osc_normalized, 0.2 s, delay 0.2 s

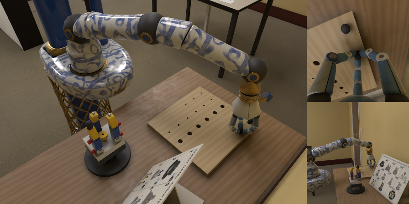R 685 246 42, 11 1 -99, 66 -75 6, 12, tips 0 -14 145, 12 6 145, -12 7 145. Base. Camera 873 -322 704, -54 45 -71, 66 75 -2

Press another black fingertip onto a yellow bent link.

[-0.004, -0.001, 0.073, 0.000, 0.000, 0.000, 1.00, 0.000, 0.000, 0.000, 0.000, 0.000, 0.000, 0.000, 0.000, 0.000, 0.000, 0.000, 0.000]
